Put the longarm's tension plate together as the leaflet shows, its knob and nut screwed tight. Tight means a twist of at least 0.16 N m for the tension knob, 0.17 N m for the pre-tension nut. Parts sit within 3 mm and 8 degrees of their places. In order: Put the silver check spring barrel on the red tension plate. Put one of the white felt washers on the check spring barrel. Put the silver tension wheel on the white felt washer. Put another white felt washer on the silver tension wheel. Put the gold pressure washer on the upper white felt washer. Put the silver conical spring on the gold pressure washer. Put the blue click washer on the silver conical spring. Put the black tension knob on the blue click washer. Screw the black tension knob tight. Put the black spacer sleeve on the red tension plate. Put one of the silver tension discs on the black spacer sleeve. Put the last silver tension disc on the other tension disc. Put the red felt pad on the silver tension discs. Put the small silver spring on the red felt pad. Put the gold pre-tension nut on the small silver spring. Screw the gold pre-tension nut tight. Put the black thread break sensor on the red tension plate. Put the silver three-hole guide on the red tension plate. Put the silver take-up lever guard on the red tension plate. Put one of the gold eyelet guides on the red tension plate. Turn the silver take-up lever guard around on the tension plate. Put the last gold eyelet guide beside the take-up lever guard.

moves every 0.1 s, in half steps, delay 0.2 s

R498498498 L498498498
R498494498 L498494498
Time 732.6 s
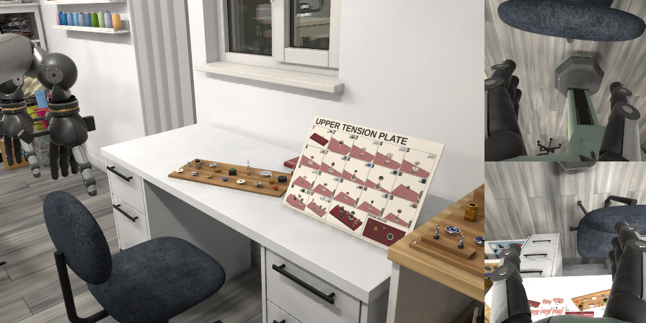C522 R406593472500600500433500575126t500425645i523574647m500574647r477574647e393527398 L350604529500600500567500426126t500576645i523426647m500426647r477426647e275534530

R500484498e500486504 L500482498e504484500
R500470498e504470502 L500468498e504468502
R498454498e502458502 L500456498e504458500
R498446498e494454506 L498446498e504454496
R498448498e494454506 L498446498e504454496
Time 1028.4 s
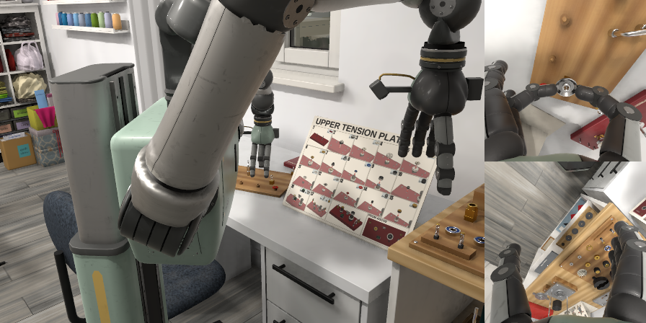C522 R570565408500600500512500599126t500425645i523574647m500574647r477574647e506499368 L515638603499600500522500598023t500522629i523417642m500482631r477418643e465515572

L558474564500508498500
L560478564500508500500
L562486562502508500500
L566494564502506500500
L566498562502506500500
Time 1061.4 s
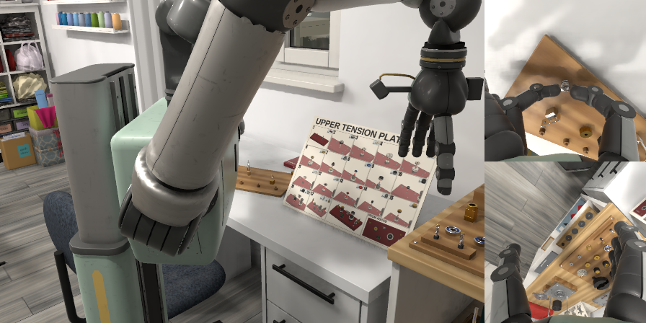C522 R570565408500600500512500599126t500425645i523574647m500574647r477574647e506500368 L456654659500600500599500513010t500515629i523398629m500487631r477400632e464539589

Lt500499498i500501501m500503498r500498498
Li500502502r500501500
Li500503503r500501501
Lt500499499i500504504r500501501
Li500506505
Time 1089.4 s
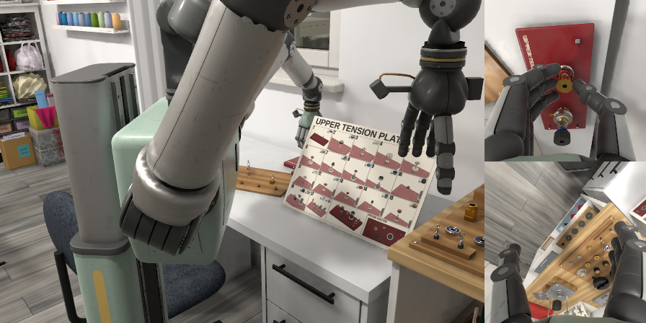C522 R570565408500600500512500599126t500425645i523574647m500574647r477574647e506499368 L561640646499600500588501547021t500519645i523485646m500481647r477484646e525537577

L496498498500586500500
L498498498500586500500m500504499
L498500498500584500500
L496500498500584498500
L496498498500586498500t500497499
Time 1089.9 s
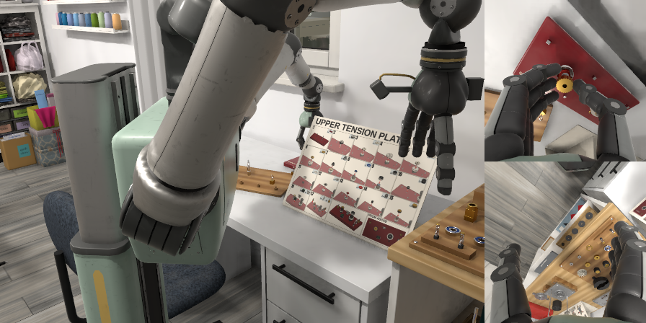C522 R570565408500600500512500599126t500425645i523574647m500574647r477574647e506499368 L561640646500600500595500468021t500519645i523485646m500481647r477484646e529539575

L496498498500584500500i500499500m500504499r500499500
L496500498500584500500
L496498498500584500500
L498498498500582500500
L498498498500570500500t500496499i500501500m500505499r500501500
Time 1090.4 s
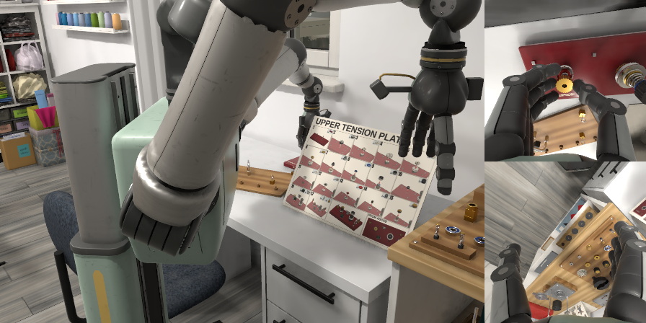C522 R570565408500600500512500599126t500425645i523574647m500574647r477574647e506499368 L561640646500600500543500410021t500519645i523485646m500480647r477484646e533544575

L496498498500558500500t500495499e498510506
L496498498500542500500e494502504
L498498498500528500500e494502504
L498498498500514500500t500497499m500504499e498504504
Li500499500r500499500
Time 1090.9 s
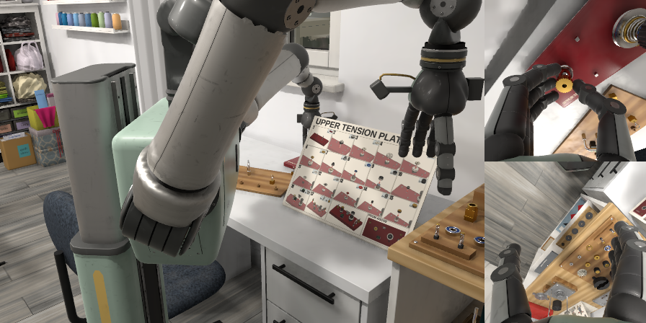C522 R570565408500600500512500599126t500425645i523574647m500574647r477574647e506500368 L561640646500600500483500401021t500519645i523485646m500480648r477484646e534547575

Lt500498499
hold
Lt500498499m500503499
Lt500499500m500501500
Lt500500501m500499500
Lt500501500
Li500499500m500499500r500499500
Lt500501500i500498500m500499500r500498500
Lt500504500i500496500m500497500r500496500
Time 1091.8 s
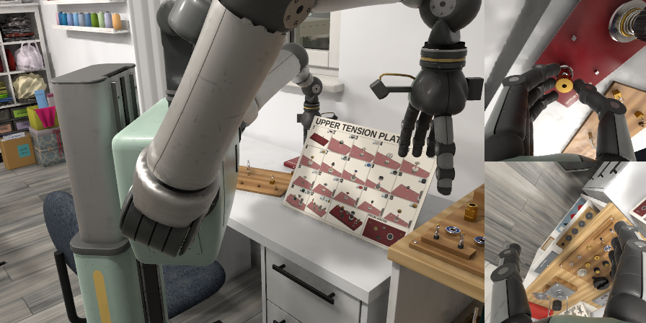C522 R570565408500600500512500599126t500425645i523574647m500574647r477574647e506500368 L561640646500600500478500403024t500520645i523484646m500479648r477483646e534547575

Lt500507499i500492500m500494499r500493500
Lt500507499i500492500r500493500
Li500494500m500497499r500494500
hold
L498498498t500501500
L498498498500498500500m500501500
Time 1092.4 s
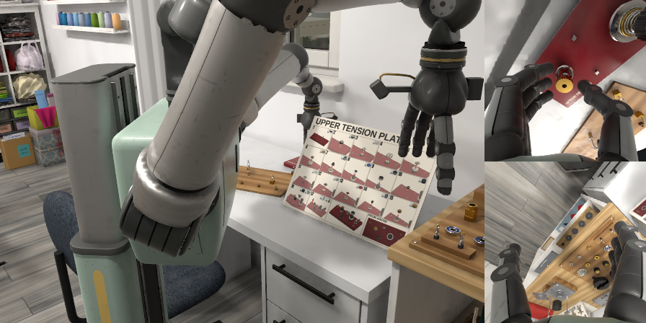C522 R570565408500600500512500599126t500425645i523574647m500574647r477574647e506500368 L561640646500600500478500403037t500527645i523475646m500473647r477475646e534547575

L498498498500486500500
L498498500500472500500
L498496498500452500500
L498496498500432500500
L500496498502414500500
L500498498502402500500
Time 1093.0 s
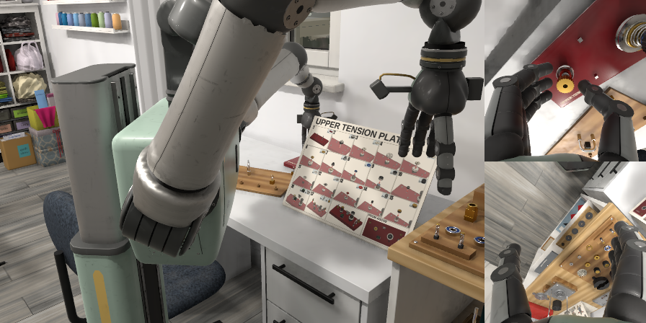C522 R570565408500600500512500599126t500425645i523574647m500574647r477574647e506500368 L561641646500600500499500400036t500528645i523475646m500474647r477474646e533546575

L500498498500398498500
L498500498500394498500
L498498500500394500500
L498496498500396502500
L498496498502398502500
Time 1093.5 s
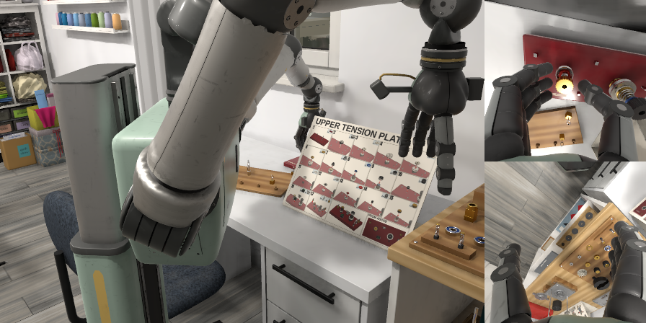C522 R570565408500600500512500599126t500425645i523574647m500574647r477574647e506500368 L561641646501600499578499438036t500528645i523475646m500474647r477474646e529540576

L496496498502396500500
L496496498500394500500
L498498498500394500500
L498498500502396500500
L498496498502396500500
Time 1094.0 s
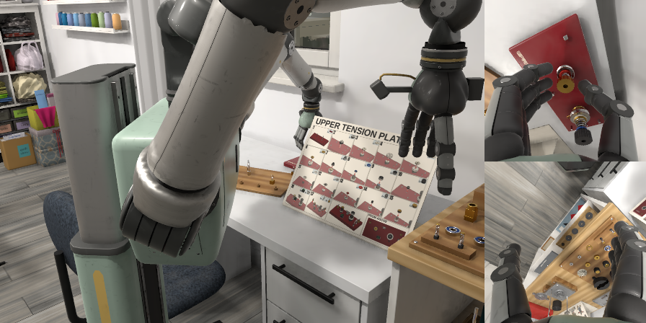C522 R570565408500600500512500599126t500425645i523574647m500574647r477574647e506500368 L561640646500600500595500532036t500528645i523475646m500474647r477474646e523536577

L496496498500396500500
L496498498500396500500
L498498498500396500500
L498498498500396500500
L498498498500396500500
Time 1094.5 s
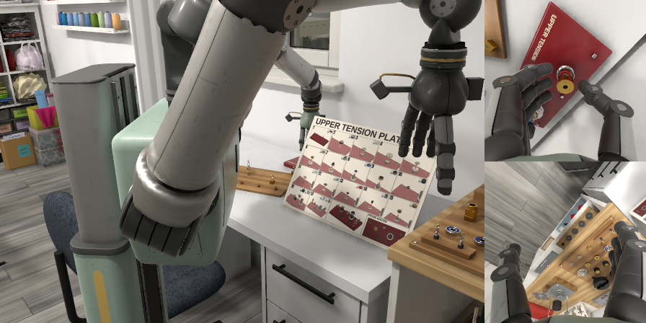C522 R570565408500600500512500599126t500425645i523574647m500574647r477574647e506500368 L561640646500600500526500597036t500528645i523475646m500474647r477474646e518537581

L498498498500396500500e498516510
L498496498500394502500
L498498498500394500500
L498498496500396500500
L496498496500396500500
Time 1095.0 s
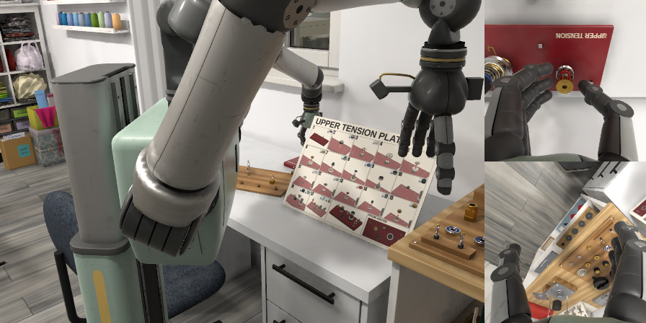C522 R570565408500600500512500599126t500425645i523574647m500574647r477574647e506500368 L561640646500600500433500574036t500528645i523475646m500474647r477474646e515540584

L496498498500396500500
L498496498500396500500
L498496498500394500500
L498496498500396500500
L498498496500396500500
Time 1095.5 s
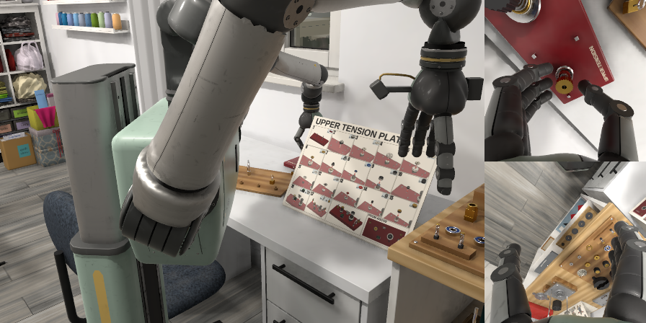C522 R570565408500600500512500599126t500425645i523574647m500574647r477574647e506500368 L561641646500600500401500484036t500528645i523475646m500474647r477474646e512546587

L498498496500398500500
L498498498500408500500
L498496498500422500500
L498496498500442500500
L498498496500462500500
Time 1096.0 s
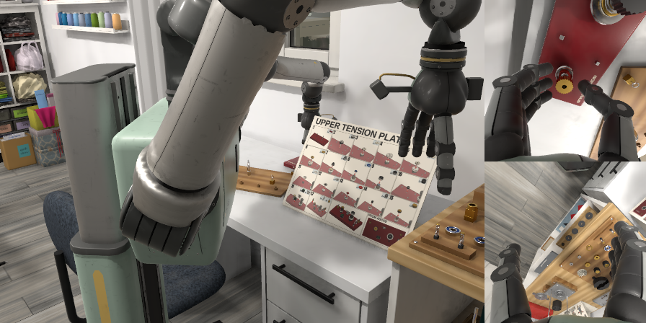C522 R570565408500600500512500599126t500425645i523574647m500574647r477574647e506500368 L561641646500600500455500411036t500528645i523475646m500474647r477474646e512553589

L498498498500480500500
hold
hold
hold
hold
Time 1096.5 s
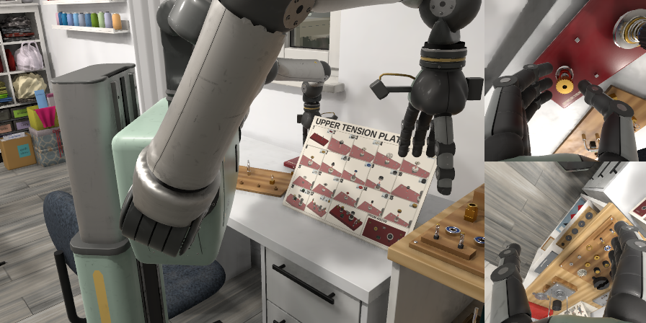C522 R570565408500600500512500599126t500425645i523574647m500574647r477574647e506500368 L561641646500600499486499401036t500528645i523475646m500474647r477474646e513554590

hold
L496496496
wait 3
Lt500497500i500503500m500504500r500503500
Lt500494500i500506500m500505500r500506500
Lt500490500i500504500m500505500r500509500
Lt500496500i500504500m500505500r500504500
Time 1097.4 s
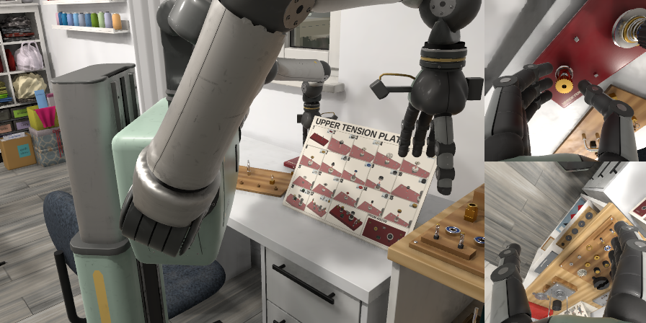C522 R570565408500600500512500599126t500425645i523574647m500574647r477574647e506500368 L561640646500600499486499401035t500527645i523475646m500475647r477474646e513554590

Lt500496500i500504500m500505500r500505500
Lt500497500i500504500m500501500
Lt500498499i500499500m500502499r500501500
Lt500494498i500501499m500504498r500502499
Lt500490496i500503498m500507497r500504498
Lt500489496i500505499m500508498
